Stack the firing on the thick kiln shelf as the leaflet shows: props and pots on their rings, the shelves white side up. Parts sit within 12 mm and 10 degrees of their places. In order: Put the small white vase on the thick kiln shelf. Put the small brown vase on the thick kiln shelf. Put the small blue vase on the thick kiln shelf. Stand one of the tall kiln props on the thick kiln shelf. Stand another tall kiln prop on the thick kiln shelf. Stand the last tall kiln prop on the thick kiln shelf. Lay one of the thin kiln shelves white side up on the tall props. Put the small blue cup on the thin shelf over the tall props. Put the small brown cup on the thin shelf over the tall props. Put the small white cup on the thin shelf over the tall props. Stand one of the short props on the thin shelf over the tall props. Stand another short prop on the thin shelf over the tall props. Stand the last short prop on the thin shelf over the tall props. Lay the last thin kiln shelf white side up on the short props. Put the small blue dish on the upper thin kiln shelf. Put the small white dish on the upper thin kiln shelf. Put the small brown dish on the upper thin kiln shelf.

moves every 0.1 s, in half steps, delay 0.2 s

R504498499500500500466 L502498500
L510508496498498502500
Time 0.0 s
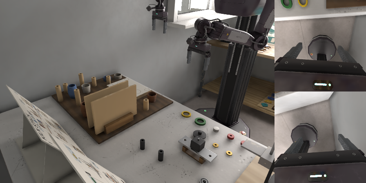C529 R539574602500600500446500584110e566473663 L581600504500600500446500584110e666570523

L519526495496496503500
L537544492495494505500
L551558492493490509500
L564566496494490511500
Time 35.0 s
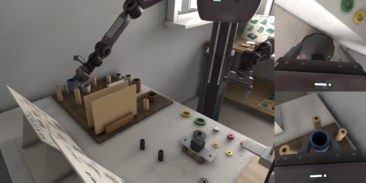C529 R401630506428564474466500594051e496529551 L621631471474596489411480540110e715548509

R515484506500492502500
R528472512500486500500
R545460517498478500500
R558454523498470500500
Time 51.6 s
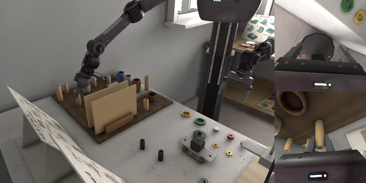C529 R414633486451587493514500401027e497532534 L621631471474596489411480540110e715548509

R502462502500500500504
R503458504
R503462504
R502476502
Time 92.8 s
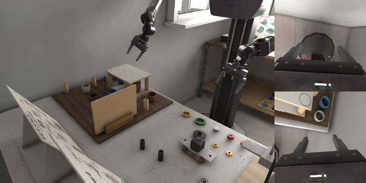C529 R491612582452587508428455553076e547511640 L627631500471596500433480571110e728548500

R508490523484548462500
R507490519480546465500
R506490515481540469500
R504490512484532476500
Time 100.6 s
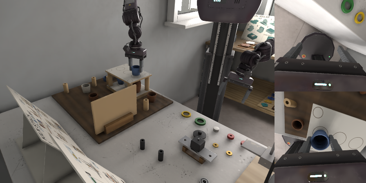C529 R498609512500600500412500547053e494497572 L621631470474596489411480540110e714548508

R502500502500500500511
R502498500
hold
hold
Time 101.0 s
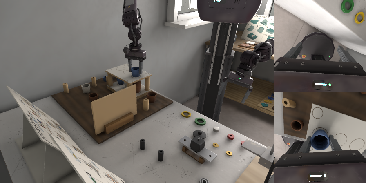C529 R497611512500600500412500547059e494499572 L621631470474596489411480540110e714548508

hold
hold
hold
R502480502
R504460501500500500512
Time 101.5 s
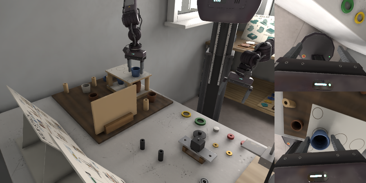C529 R497611512500600500412500547064e494499572 L621631470474596489411480540110e714548508

R508438499500496500500
R513426494500492500500
R524440486500482500500
R535460476500472500500
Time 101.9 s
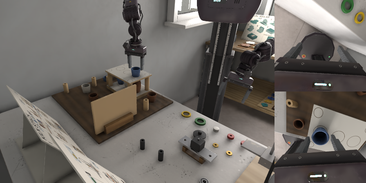C529 R498603512500600500411500546064e495492573 L621631470474596489411480540110e714548508

R543484467500460500500
R550504460500452500500
R551526462500456500500
R543546467500462500500e501596467
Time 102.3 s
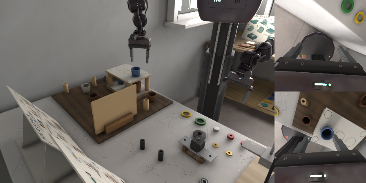C529 R505594506500600499403500526076e494494572 L621631470474596489411480540110e714548508

R536568474500468502500e505578465
R531586477500474502500e509572466
R525592482500478500500
R520588485500480500500
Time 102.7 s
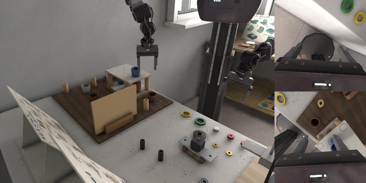C529 R514604498500600500400500495076e494516566 L621631470474596489411480540110e714548508

R517574489498484500500
R515560492498488500500
R511542494500492502500
R510526496500494502500
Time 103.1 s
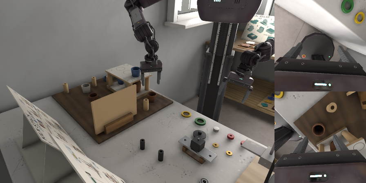C529 R518623494501600500402501480076e497529561 L621631470474596489411480540110e714548508

R506510499
R502502502498500500500
hold
hold
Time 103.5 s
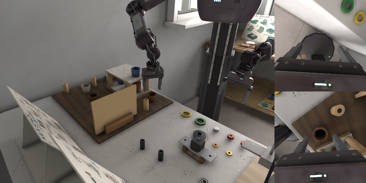C529 R520630493500600500403500475076e499533559 L621631470474596489411480540110e714548508

hold
hold
R500498500
hold
hold
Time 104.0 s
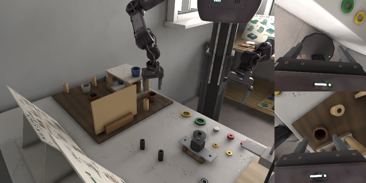C529 R520630493500600500403500475076e499533559 L621631470474596489411480540110e714548508

hold
R502516502
R502534502
R502544502
R500544502
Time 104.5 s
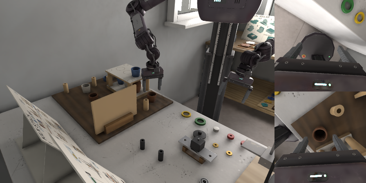C529 R519632493500600500403500475076e500533559 L621631470474596489411480540110e714548508

R500534500
R502520500
R502510502
hold
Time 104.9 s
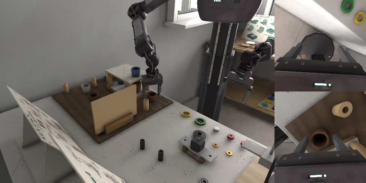C529 R519641493500600500403500475076e502537558 L621631470474596489411480540110e714548508

hold
R502498502500500500469
hold
R500498500
hold
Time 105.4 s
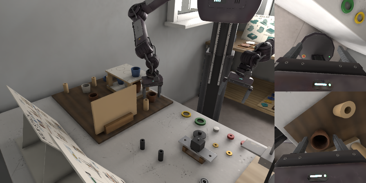C529 R520643493500600500403500475076e502538558 L621631470474596489411480540110e714548508

hold
hold
R502496502
R502480502
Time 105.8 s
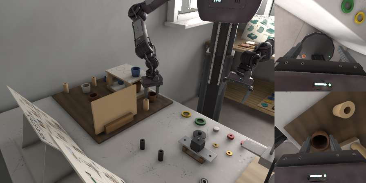C529 R519643493500600500403500475053e502538558 L621631470474596489411480540110e714548508

R502464502
R502460502500500500490
R502466500
R500480500
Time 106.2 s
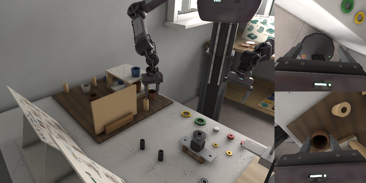C529 R519638493500600499403500475053e501536559 L621631470474596489411480540110e714548508

R502492502
hold
R502498500
hold
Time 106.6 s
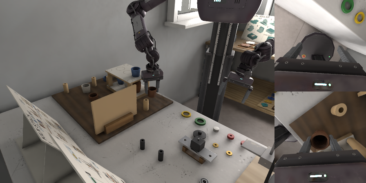C529 R519634493500600500403500475052e500534559 L621631470474596489411480540110e714548508

hold
R499480506500498500500
R494458511500496500500
R488434516500494500500
R485414519500490500500
R483404519500490500500
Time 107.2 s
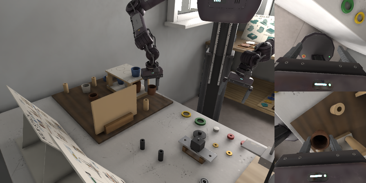C529 R519630494500600500404500474052e499531560 L621631470474596489411480540110e714548508

R483402519500490500500
R483404519502488500500
R479410520502486500500
R475426524500484500500
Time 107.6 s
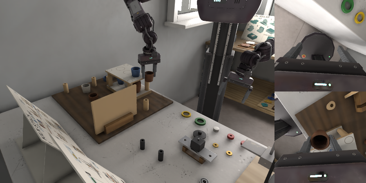C529 R515609498500600499406500467052e494517565 L621631470474596489411480540110e714548508

R470446531500482500500
R458466541500476500500
R447478551500470500500
R442486556500468500500
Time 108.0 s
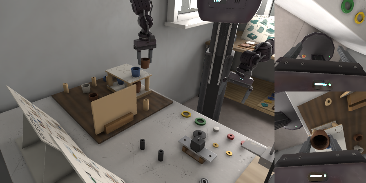C529 R509593504500600500411500455052e494500571 L621631470474596489411480540110e714548508

R440490556500468500500
R445492551500470500500e525440516
R452498544500472500500
R461518536500478502500
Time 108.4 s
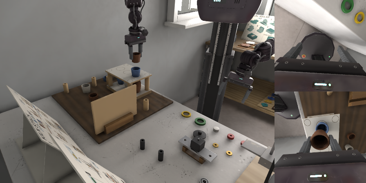C529 R496590516501600500424500435052e499478576 L621631470474596489411480540110e714548508

R472540529500484502500
R482558515498490500500
R491566507500496500500
R499560504500498502500
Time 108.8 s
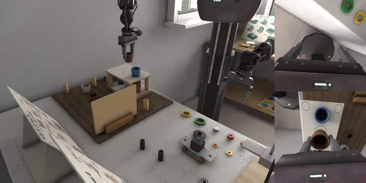C529 R487594524500600500437500423052e500474577 L621631470474596489411480540110e714548508

R503548504500498502500
R502532502
R502518502
R504506501
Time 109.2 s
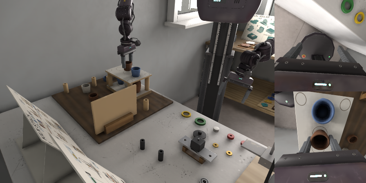C529 R485608525500600500439500421052e497484575 L621631470474596489411480540110e714548508

R504502501500500500514
R502500502500500500512
hold
R502502502
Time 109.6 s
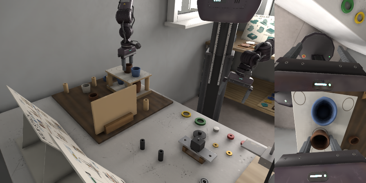C529 R485611525500600500439500421052e496486575 L621631470474596489411480540110e714548508

hold
R502498502
hold
hold
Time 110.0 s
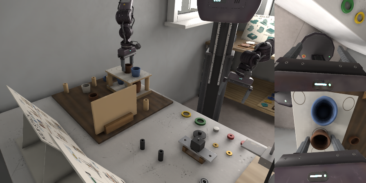C529 R485611525500600500439500421064e496486575 L621631470474596489411480540110e714548508

hold
R502480500
R502458500500500500512
R496436501500498502500
R486426502503496504500
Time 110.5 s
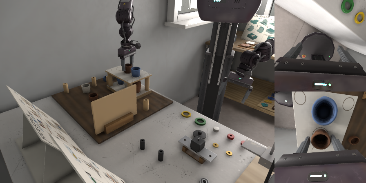C529 R485610525500600500439500421064e496485575 L621631470474596489411480540110e714548508

R468440501505494509500
R449466500510492513500
R425500500513488518500
R409528498516486522500
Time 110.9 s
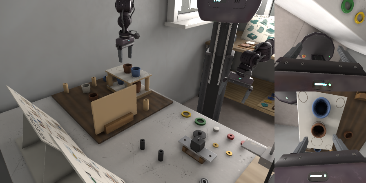C529 R481596525496600502441499419076e500476576 L621631470473596489411480540110e714548508

R403538499516484526500
R403540499515484528500
R404538497513484528500
R406538496513484528500
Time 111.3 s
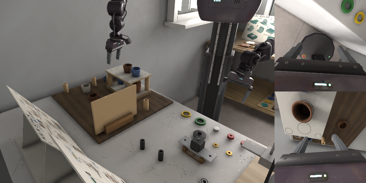C529 R462600525480597512450500413076e495488573 L620631470474596489411480540110e714548508

R411548498512484526500
R416558495510486525500
R418564497508486525500
R423566498508486525500
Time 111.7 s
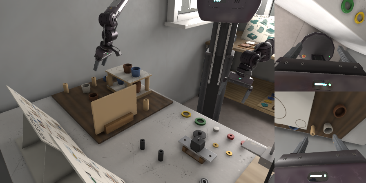C529 R440609524460590517461501408076e494506570 L621631470474596489411480540110e714548508

R435558498505488521500
R447546498503490518500
R464530500502494516500
R478516499502496510500
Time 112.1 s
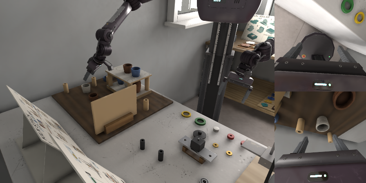C529 R423624524445581518469501405076e496522565 L621631470474596489411480540110e714548508

hold
hold
R502498500
R500498500500500502500
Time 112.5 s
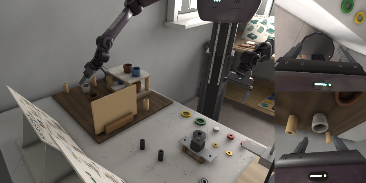C529 R417629524439577518473500404076e497527562 L621631470474596489411480540110e714548508

hold
R502500502
R502516502
R500532502
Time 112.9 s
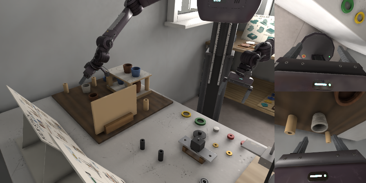C529 R417629524438577518473500404076e497527562 L621631470474596489411480540110e714548508

R502544498
R502546500
R504534499
R502520502
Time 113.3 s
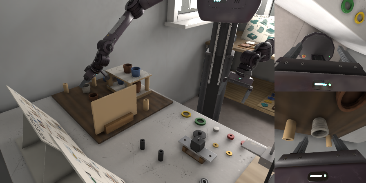C529 R417636524439577518473500404076e498532558 L621631470474596489411480540110e714548508

R502508502
hold
hold
R502496502500500500469
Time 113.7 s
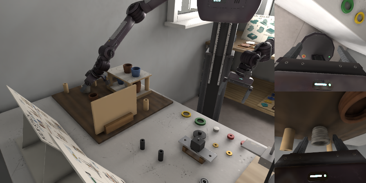C529 R417642524439577518473500404076e500536555 L621631470474596489411480540110e714548508

hold
hold
hold
hold
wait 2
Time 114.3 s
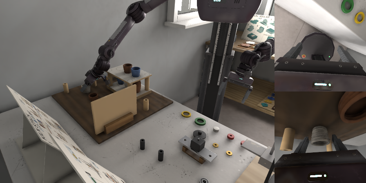C529 R417641524439577518473500404065e500536555 L621631470474596489411480540110e714548508

hold
R502494500500500500494
R502480500
R500462500
R502458502
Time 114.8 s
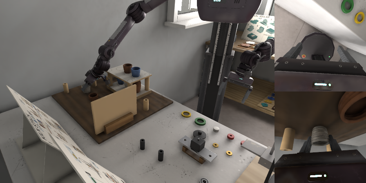C529 R417641524439577518473500404050e500536555 L621631470474596489411480540110e714548508

R504462501
R504476499
hold
hold
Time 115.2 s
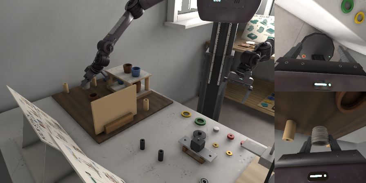C529 R417633524439577518473500404050e498530559 L621631470474596489411480540110e714548508

R502498502
hold
hold
hold
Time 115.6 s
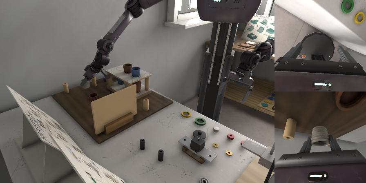C529 R417633524439577518473500404050e498530560 L621631470474596489411480540110e714548508

R504496501
hold
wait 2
R513480506
R528460512500502500500
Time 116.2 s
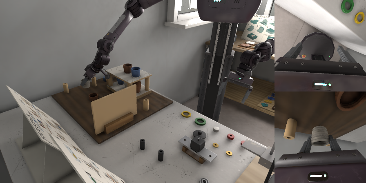C529 R417633524439577518473500404050e498530560 L621631470474596489411480540110e714548508

R541440516498504500500
R553426518500506500500
R562416521500508500500
R564416522500508500500
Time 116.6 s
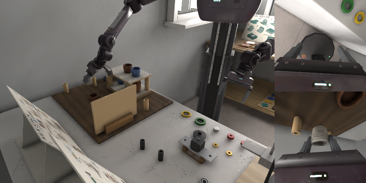C529 R423625526439577518471500404050e496522566 L621631470474596489411480540110e714548508

R562422521502508500500
R562430521502508500500
R575450525500510500500
R592470530500512500500
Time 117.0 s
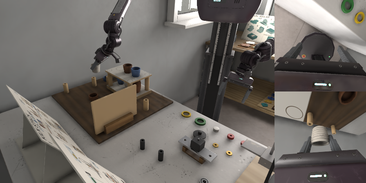C529 R436608530440577521466500406050e494503572 L621631470474596489411480540110e714548508

R598484531500512500500
R596492532502510500500
R585504527502510500500
R568520522500510500500
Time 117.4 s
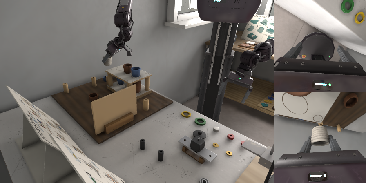C529 R455600535441577525459499409050e494493572 L621631470474596489411480540110e714548508

R547534517
R528540510
R515532504500502500500
R509520503
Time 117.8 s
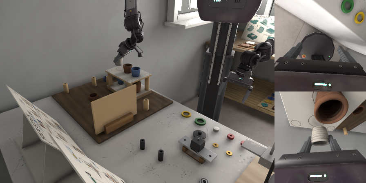C529 R469604540443577529454500411050e494498572 L621631470474596489411480540110e714548508

R504510501
R504504499500500500515
R502500500500500500514
hold
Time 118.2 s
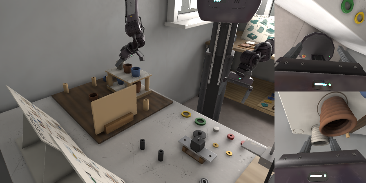C529 R471610541443577530453500412050e495503572 L621631470474596489411480540110e714548508

hold
R502500500
hold
hold
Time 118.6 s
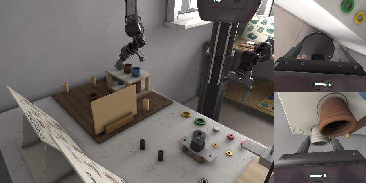C529 R471610541443577530453500412064e495504572 L621632470474596489411480540110e714548508

hold
R502476502
R504454501500500500489
R509434495498498498500
R516426483497496496500
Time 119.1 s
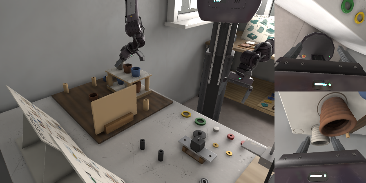C529 R471608541443577530453500412064e494502572 L621631470474596489411480540110e714548508

R523440464496490490500
R532466446496486485500
R541486423493480481500
R548498405490476475500
